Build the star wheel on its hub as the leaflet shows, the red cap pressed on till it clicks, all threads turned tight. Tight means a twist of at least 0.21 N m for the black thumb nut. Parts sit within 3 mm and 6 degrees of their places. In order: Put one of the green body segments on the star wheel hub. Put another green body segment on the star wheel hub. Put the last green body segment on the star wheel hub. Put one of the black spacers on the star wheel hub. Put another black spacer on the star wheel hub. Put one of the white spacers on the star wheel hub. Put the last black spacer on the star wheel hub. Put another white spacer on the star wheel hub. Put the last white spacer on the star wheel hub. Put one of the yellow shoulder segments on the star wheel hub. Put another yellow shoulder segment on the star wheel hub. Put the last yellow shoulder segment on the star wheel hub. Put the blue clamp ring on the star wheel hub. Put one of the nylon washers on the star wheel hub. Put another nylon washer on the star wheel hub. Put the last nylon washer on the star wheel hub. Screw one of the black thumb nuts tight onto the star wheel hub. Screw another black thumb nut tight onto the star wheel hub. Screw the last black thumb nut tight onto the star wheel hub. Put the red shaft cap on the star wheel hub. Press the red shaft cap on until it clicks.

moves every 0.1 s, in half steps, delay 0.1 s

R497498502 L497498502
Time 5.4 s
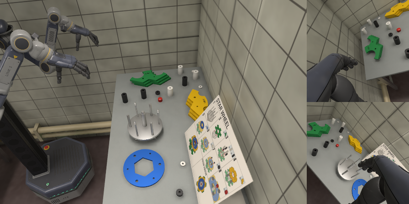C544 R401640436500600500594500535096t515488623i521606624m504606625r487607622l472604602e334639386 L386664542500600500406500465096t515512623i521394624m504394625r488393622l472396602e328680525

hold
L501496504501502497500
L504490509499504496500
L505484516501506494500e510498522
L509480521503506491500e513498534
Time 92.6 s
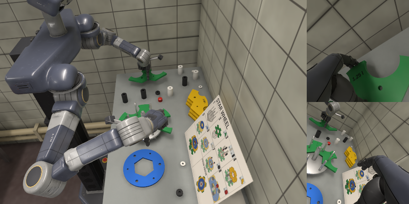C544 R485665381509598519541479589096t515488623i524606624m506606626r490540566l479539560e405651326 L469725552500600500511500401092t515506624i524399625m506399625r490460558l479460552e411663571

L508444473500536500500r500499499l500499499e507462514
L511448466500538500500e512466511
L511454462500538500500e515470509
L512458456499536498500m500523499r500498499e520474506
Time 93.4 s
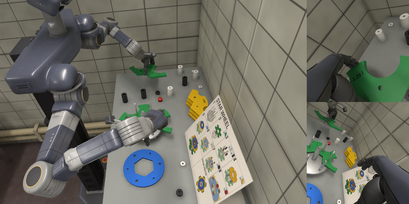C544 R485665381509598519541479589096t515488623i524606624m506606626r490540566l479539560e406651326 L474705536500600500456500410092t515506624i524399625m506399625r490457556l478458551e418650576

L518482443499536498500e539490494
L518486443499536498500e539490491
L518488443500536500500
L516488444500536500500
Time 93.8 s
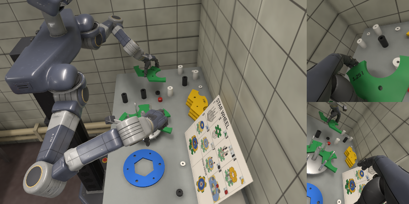C544 R485665381509598519541479589096t515488623i524606624m506606626r490540566l479539560e405651326 L479701524500600500433500425092t515506624i524399625m506399625r490457556l478458551e427647574

L518488443499536498500
L516488441499536498500e538488489
L514488441500538500500
L512488442500538500500
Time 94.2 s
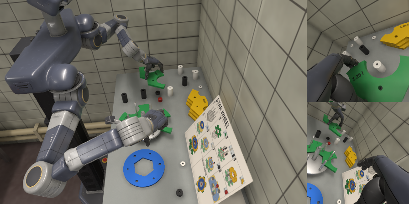C544 R485666381509598519541479589096t515488623i524606624m506606626r490540566l479539560e405651327 L483699511500600500415500447092t515506624i524399625m506399625r490457556l478458551e436645571

L509488441498536501500
L506488441498536501500e534490482
L505488442499536498500e533488481
L504488440499536498500e533488481
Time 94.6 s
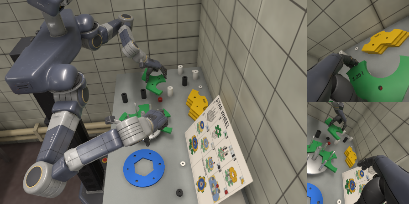C544 R485666381509598519541479589096t515488623i524606624m506606626r490540566l479539560e405651326 L485697498499600500404499473092t515506624i524399625m506399625r490457556l478458551e444643567

L501488440498536501500
L499490441498536501500
L496488440499536498500
L495488441499536498500e530490476
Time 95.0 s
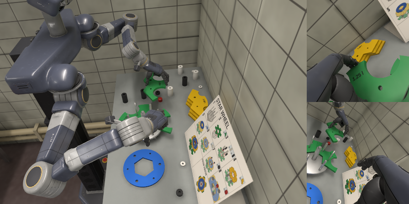C544 R485666381509598519541479589096t515488623i524606624m506606626r490540566l479539560e405651326 L486695484499600500400499500092t515506624i524399625m506399625r490457556l478458551e451641563

L492488441500536500500t503454499i498524503e531488477
L490488442500536500500e528492477
L488488441498536501500e527490475
L485488441498536501500e527492472
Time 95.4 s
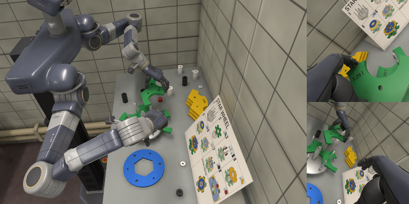C544 R485665381509598520541479589096t515488623i524606624m506606626r490540566l479539560e405651326 L485692471500600501404500528092t515506625i524399625m506399625r490457556l478458551e458640557

L483488442499536498500e527490472
L481488443499536498500
L480488444500536500500
L480488444498536501500
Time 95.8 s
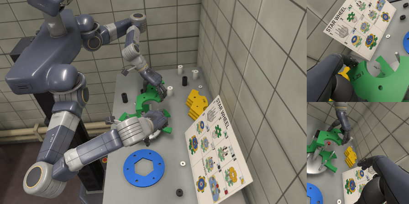C544 R485666381509598520541479589096t515488623i524606624m506606626r490540566l479539560e405651326 L482690457500600500415500553092t515506625i524399625m506399625r490457556l478458551e465637551

L480490444498538501500
L478490445500538500500e524492463
L478488445499536498500e524488463
L479490442497536499500e522492461
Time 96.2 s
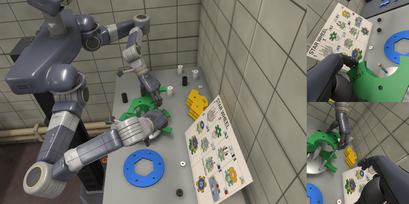C544 R485665381509598520541479589096t515488623i524606624m506606626r490540566l479539560e405651326 L478688445500600501434499575092t515506625i524399625m506399625r490457556l478458551e470636543

L479494442498536501500
L477496443500536500500
L478500445500536500500
L478506445500536500500
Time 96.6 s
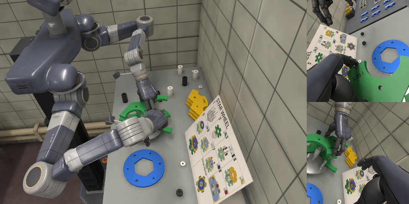C544 R485666381509598520541479589096t515488623i524606624m506606626r490540566l479539560e405651327 L474687432500600500457500590092t515506625i524399625m506399625r490457556l478458551e475635533

L480516448498536501500t501455499i498525502e515510457
L483528456498536501500
L487538470499532498500
L491540487499522498500
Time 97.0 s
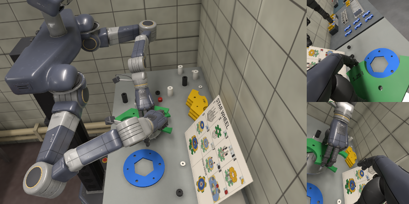C544 R485666381509598520541479589096t515488623i524606624m506606626r490540566l479539560e405651326 L470691420499600500483500599092t515507624i524400625m506400626r490457556l478458551e479638523

L494532499500512500500
L498516504
hold
hold
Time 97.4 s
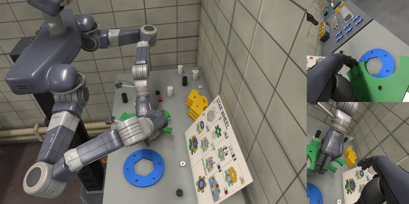C544 R485666381509598520541479589096t515488623i524606624m506606626r490540566l479539560e405651326 L470698418500600500494500600092t515507624i524400625m506400625r490457556l478458551e479642521

hold
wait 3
Ll501502505
hold
R497498502 Ll502502504
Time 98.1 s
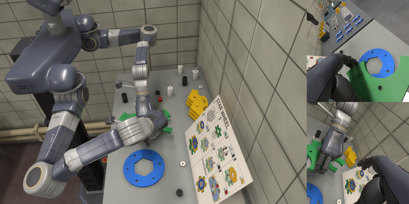C544 R485666381509598520541479589096t515488623i524606624m506606626r490540566l479539560e405651326 L470698418500600500494500600092t515507624i524400625m506400625r490457556l479459553e478642521

Ll502502503
Ll502502503
Ll502502503
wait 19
L497502502501500497500
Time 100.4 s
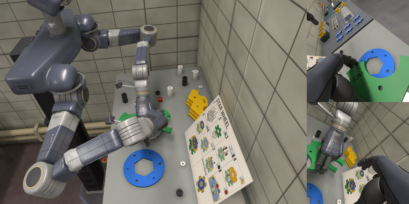C544 R485665381509598520541479589096t515488623i524606624m506606626r490540566l479539560e405651326 L470698418500600500494500600092t515507624i524400625m506400625r490457556l481463558e478642521

L495508503502500496500
L495512503
L497512502
L497510502
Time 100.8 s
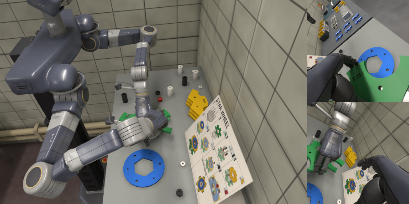C544 R485665381509598520541479589096t515488623i524606624m506606626r490540566l479539560e405651326 L469700418501600501494499600092t515507624i524400625m506400625r490457556l481463558e479643521

L497508502
L498504504
hold
L498500501
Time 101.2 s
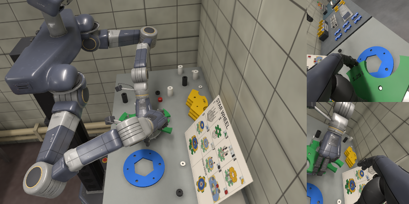C544 R485665381509598520541479589096t515488623i524606624m506606626r490540566l479539560e405651326 L469702418501600501494499600092t515507624i524400625m506400625r490457556l481463558e478644521

hold
L497498502
Le502492499
hold
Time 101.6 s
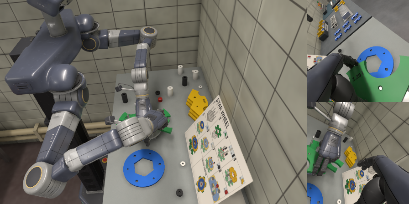C544 R485666381509598520541479589096t515488623i524606624m506606626r490540566l479539560e405651326 L469702418501600501494499600092t515507624i524400625m506400625r490457556l481463558e478644521

hold
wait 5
L498504501
L498512501
L497516502
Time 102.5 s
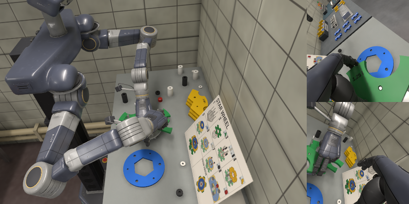C544 R485665381509598520541479589096t515488623i524606624m506606626r490540566l479539560e405651326 L469702418501600501494499600092t515507624i524400625m506400625r490457556l481463558e478644521

L497518502
L497530502
L497544502
L498554501e495526496
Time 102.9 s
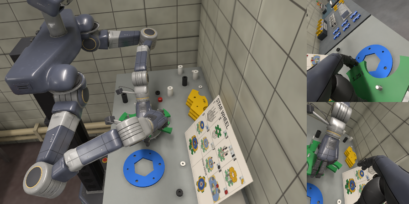C544 R485665381509598520541479589096t515488623i524606624m506606626r490540566l479539560e405651326 L469708418501600502494499600092t515507624i524400625m506400625r490457556l481463558e478647521

L498562501e494528494
L498556501
L497546499
L497534499
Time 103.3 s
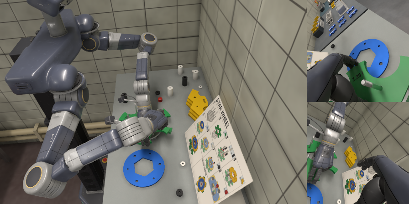C544 R485665381509598520541479589096t515488623i524606624m506606626r490540566l479539560e405651326 L469720418501600502494498600092t515507624i524400625m506400625r490457556l481463558e476653520

L497524499
L497518499
L497514499
hold
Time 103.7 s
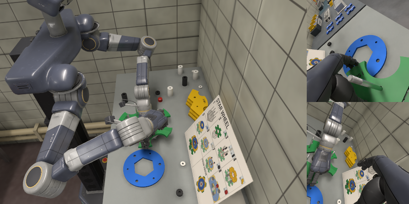C544 R485665381509598520541479589096t515488623i524606624m506606626r490540566l479539560e405651326 L469727418501600502494498600092t515507624i524400626m506400625r490457556l481463558e475657519

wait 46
L498500501t501472502i499514502m500513500l500502502
Lt500495501i500502500m500502500l500500501
Lt500501500i500499500m500499500l500499500
Lt500502500i500498500m500497500l500499499
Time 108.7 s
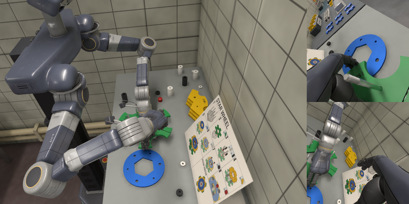C544 R485665381509598520541479589096t515488623i524606624m506606626r490540566l479539560e405651326 L469728418501600501494499600095t515509624i524400625m506400625r490457556l480464559e475658519

L498498501t500502499m500496500
Li500497499m500496500
hold
hold
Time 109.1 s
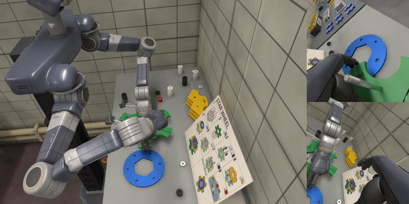C544 R485665381509598520541479589096t515488623i524606624m506606626r490540566l479539560e405651326 L469728417501600501494499600096t515512622i524397625m506395625r490457556l480463559e475658519

Li500499500
hold
hold
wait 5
L498490501
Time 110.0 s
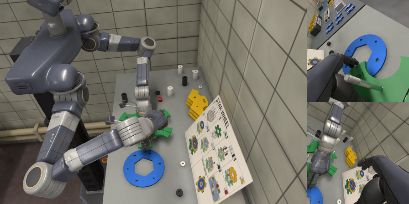C544 R485665381509598520541479589096t515488623i524606624m506606626r490540566l479539560e405651326 L469728418501600501494499600096t515512622i524395625m506395625r490457556l480463559e475658519

L497472502
L497454502i500499500m500499500r500502503l500499500e509470503
L498436501r500501503e514456503
L498422501r500502507l500499500
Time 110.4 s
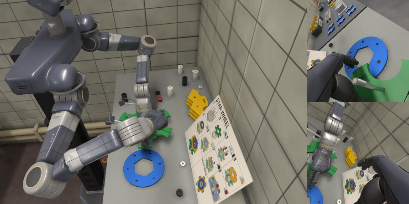C544 R485665381509598520541479589096t515488623i524606624m506606626r490540566l479539560e405651326 L469722418501600501494499600096t515512622i524395624m506395625r490457556l480463559e476655519

L497414502r500501504l500499500
L497416502
L497426502r500500502l500499501e508458504
L498438501e506464498
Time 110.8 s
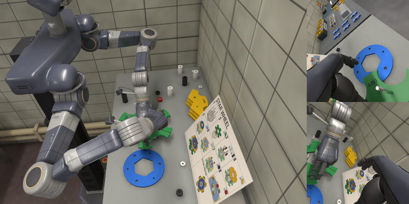C544 R485666381509598520541479589096t515488623i524606624m506606626r490540566l479539560e405651326 L469705418502600501494499600096t515512622i524394624m506394626r490459562l479462559e478646520

L498452501r500500502e504470499
L497468502r500500502e502484499
L498484501e501492502
Lr500500502
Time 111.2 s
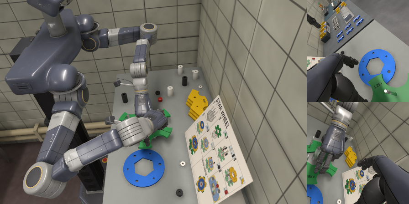C544 R485665381509598520541479589096t515488623i524606624m506606626r490540566l479539560e405651326 L469694417501600501494499600096t514512622i524394624m506394626r490459564l479461560e479639520

Lr500501501
hold
L497500502
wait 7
L498500526t501490502i500507501m500506500
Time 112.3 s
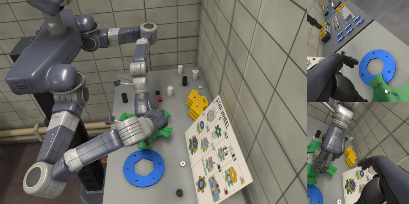C544 R485665381509598520541479589096t515488623i524606624m506606626r490540566l479539560e405651326 L469694417501600501494499600096t514512622i524394624m506394626r490460566l479461560e479639520

L495500551t501485502i500512501m500511500
L495500575i500511501m500511500
L493500591i500507499m500511500e465500592
L492502601t500494500i500508499m500512500e452500598
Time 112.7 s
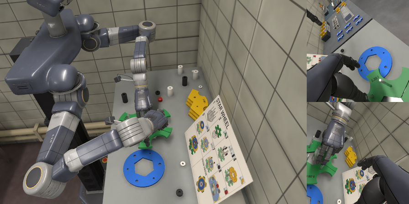C544 R485666381509598520541478589096t515488623i524606624m506606626r490540566l479539560e405651326 L469694427501600501494499600080t515500624i524407626m506404625r490460566l479461560e476640530

L492502604500502500500t500500498i500509499m500512500e439500604
L492502604t499499498i500510500m500506500e427504601
L493502605501500502500t499492499i500505500m500505500e417500593
L493502605t500497500i500501500m500502499e405504589
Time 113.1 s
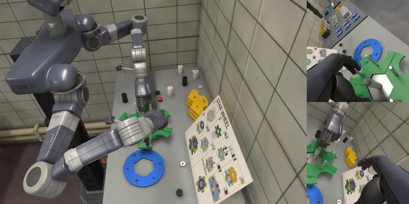C544 R485665381509598520541478589096t515488623i524606624m506606626r490540566l479539560e405651327 L468694449502600501495499600063t515495625i524417625m506417626r490460566l479461560e463640553

L493504605t501484499i499508499m500510498r500500498l500499498e397506577
L493504605t500496500i500502500m500502500r500500501l500499500e391504567
L493502605t501486498i500507499m500506499r500500499l500500499e386504556
L493504605501502502500t500503500i500497500m500497501r500500501l500500501e385504544
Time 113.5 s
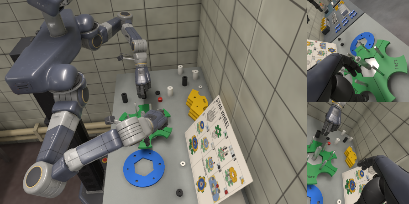C544 R485666381509598520541478589096t515488623i524606624m506606626r490540566l479539560e405651326 L466695472501600501494499600044t515483624i523423625m506424624r490460565l479461559e440641570

L494510604e388508533
L493518603t499506501m500496501e398508519
L493528598500500500500e409512507
L494546590e425520499
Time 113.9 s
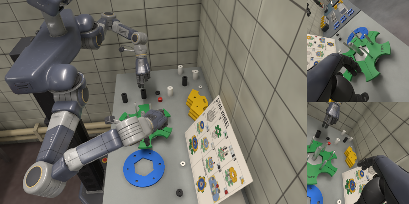C544 R485665381509598520541479589096t515488623i524606624m506606626r490540566l479539560e405651326 L465697495500600500495500600049t515485624i523421625m506421625r490460566l479461560e415643577

L496562577e448524494
L496570553501502502500
L497570528
L498560511
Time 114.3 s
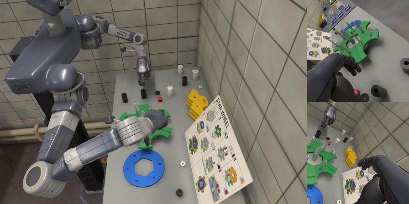C544 R485665381509598519541479589096t515488623i524606624m506606626r490540566l479539560e406651326 L464710511500600500495500600050t515486624i523421625m506421625r490460566l479461560e401648577

L499544506
L498522501
hold
hold
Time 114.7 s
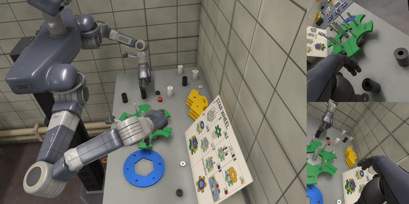C544 R485665381509598520541479589096t515488623i524606624m506606626r490540566l479539560e406651326 L464720513499600500496500600050t515486624i523420625m506421625r490460566l479461560e401654575

hold
hold
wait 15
L497516499t500494500i500504500m500504500
L496534501m500505500e502512496
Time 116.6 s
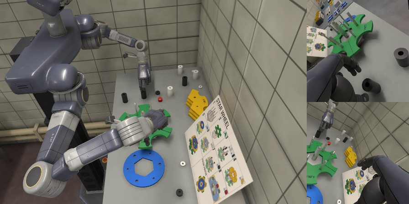C544 R485665381509598519541479589096t515488623i524606624m506606626r490540566l479539560e406651326 L464720513499600500496500600050t515486624i523420625m506421625r490460566l479461560e401653575

L496540501499500498500t500494500i500504500m500505500e499514496
L497536499t500495500i500504500m500505500
L497530499t500496500i500504500m500505500
L498524501t500496500i500504500m500505500
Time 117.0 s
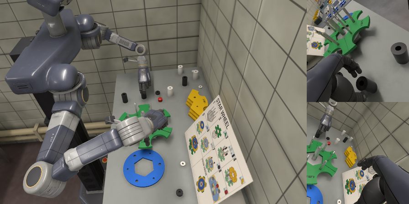C544 R485665381509598519541479589096t515488623i524606624m506606626r490540566l479539560e406651326 L463728512500600500496500600038t515479625i523425625m506427625r490460566l479461560e401657574

L497512499t500496500i500504500m500505500
Lt500496500i500504500m500505500
Lt500500499i500504500m500502500
Lt500501500i500504501m500500499
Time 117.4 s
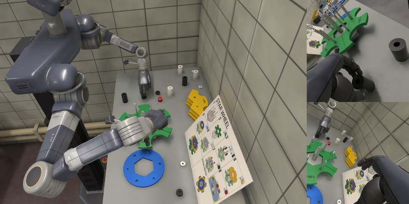C544 R485665381509598519541479589096t515488623i524606624m506606626r490540566l479539560e406651326 L463731512500600500496500600029t515475625i523430625m506432626r490460566l479461560e401659574

Lt500495499i501500500m500503499
L498500501t501485497i500503499m500506498r500500498l500500498
Lt501481496i499505498m500508498r500500497
Lt501486497i499505499m500507498l501500497
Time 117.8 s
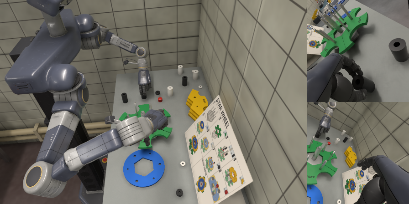C544 R485665381509598519541479589096t515488623i524606624m506606626r490540566l479539560e406651326 L463731512500600500496500600027t515474624i524432625m506433625r490460565l478461559e401658574

L498496501t501485496i499506498m500509497r500500497
L498490501r500500497l501499498
L497478499l500500498
L498464497t500486496r500500497l500500498
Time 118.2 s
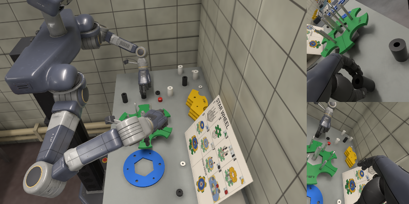C544 R485665381509598519541479589096t515488623i524606624m506606626r490540566l479539560e406651326 L463730513500600500496500600026t516473624i524432625m506433625r491460562l479460556e401658574

L502442484
L507424467t500484495m500510496r500499497l500499498e527466511
L513420446t501481495i499508499m500511496l500499498e548464511
L518424429t501479494i499509498m499512496l500499498e571470506
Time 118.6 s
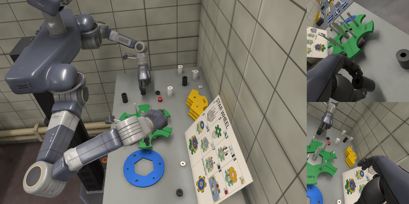C544 R485665381509598519541479589096t515488623i524606624m506606626r490540566l479539560e406651326 L464718509500600500496500600026t516473624i524432625m506433625r491460559l479460554e403653576

L520432417r499499499l500499498
L520438410
L521444407r499499499
L522446409e607474473
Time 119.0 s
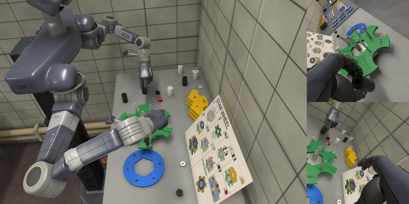C544 R485665381509598519541479589096t515488623i524606624m506606626r490540566l479539560e406651326 L469703492500600500496500600025t516473624i524433625m506433625r490459557l478458551e420648576

L522446409e609468462
L522448409m500512495r500498499e605468452
L519458416e591474450
L515470428e574482449
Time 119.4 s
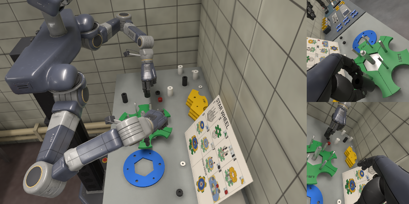C544 R485666381509598519541479589096t515488623i524606624m506606626r490540566l479539560e405651327 L474691471500600500496500600025t516473624i524433625m505433625r490458556l478458551e444641568

L508498454e545494466
L502520482e516512485
L499520498e502512496
Le498506501
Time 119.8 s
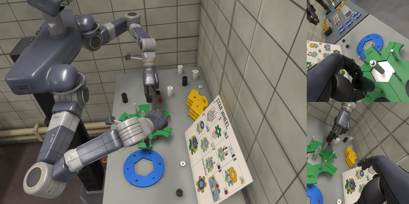C544 R485666380509598520541479589096t515488623i524606624m506606626r490540566l479539560e405651326 L477690460500600500496500600025t516473624i524433625m506433625r490457556l478458551e455640560

hold
hold
hold
hold
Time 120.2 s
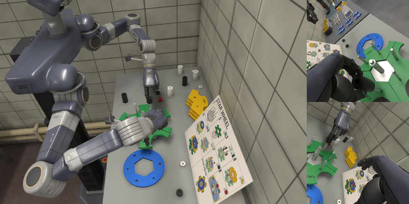C544 R485665381509598520541479589096t515488623i524606624m506606626r490540566l479539560e405651326 L477691460500600500496500600025t516473624i524433625m506433625r490457556l478458551e455640560

hold
Lt500480494
hold
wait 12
L497510502
